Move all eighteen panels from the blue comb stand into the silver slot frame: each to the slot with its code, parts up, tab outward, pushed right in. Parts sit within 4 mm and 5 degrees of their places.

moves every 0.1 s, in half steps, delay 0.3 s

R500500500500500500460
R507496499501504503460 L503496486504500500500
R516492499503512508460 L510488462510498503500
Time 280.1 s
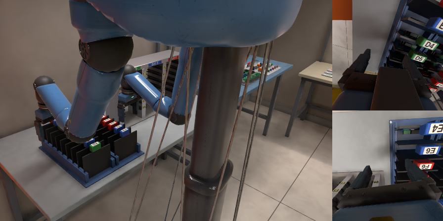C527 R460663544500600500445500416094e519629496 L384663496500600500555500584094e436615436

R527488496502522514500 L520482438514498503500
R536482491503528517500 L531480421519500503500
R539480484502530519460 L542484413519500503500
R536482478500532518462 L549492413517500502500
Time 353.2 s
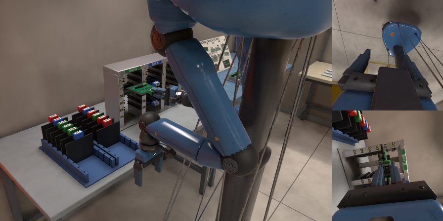C527 R487638569407499536501400500020e597623492 L491671444500600500564500576094e552605393

R437498558
R428498565
R425498566
R438498554
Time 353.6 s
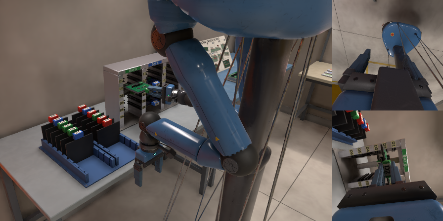C527 R482637573406499535501400500020e591626498 L491671444500600500564500576094e552605393

R459498538
R478498520
R490498509500500500514
R497498503500500500511
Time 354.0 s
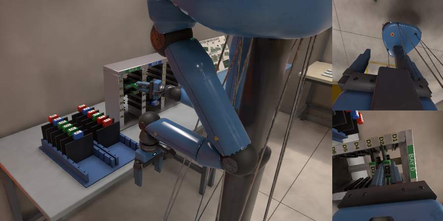C527 R466637587406499535501400499020e577629512 L491671444500600500564500576094e552605393

R500498500
hold
hold
hold
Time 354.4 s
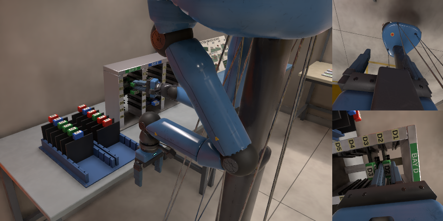C527 R461637591406500535500400500020e574630516 L491671444500600500564500576094e552605393

hold
hold
hold
hold
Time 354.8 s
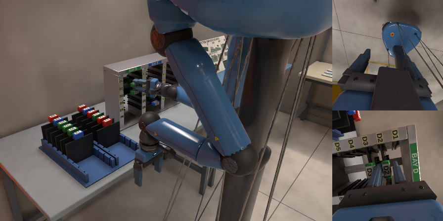C527 R461637591406499535500400499031e574630516 L491671444500600500564500576094e551605393

hold
R522500480
R542500460498500499500
R535498455494496494500
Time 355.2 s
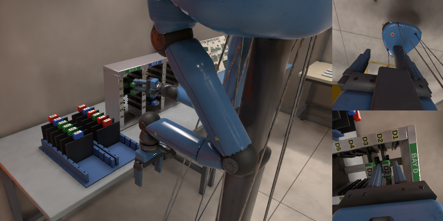C527 R461637591406499535501400499031e574630515 L491671444500600500564500576094e551605393

R515498459488490485500
R500502466483488477500
R489504471480490474500
R480506474478492473500
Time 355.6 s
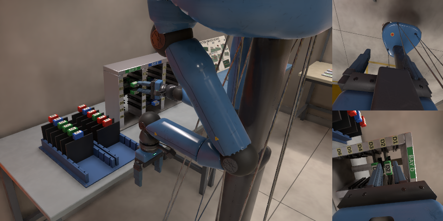C527 R468637583406504533497400503031e580629509 L491671444500600500564500576094e551605393

R471506475479494471500
R463502474479496471500
R457500472477496470500
R454500468477498468500
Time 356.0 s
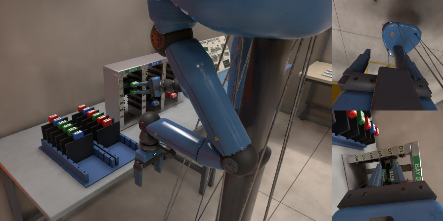C527 R465638577407528523476404517031e580629509 L491671444500600500564500576094e552605393

R452502468479500469500
R451504465479500469500
R454508462479500469500
R457512461479502469500
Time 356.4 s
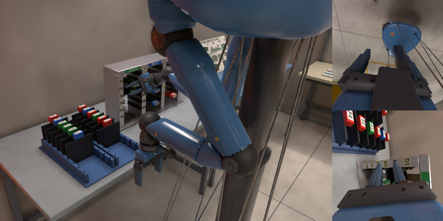C527 R457638571414549516457415529031e571629517 L491671444500600500564500576094e551605393

R459516460480504467500
R464518459482504468500
R466522458482506468500
R469524457482506468500
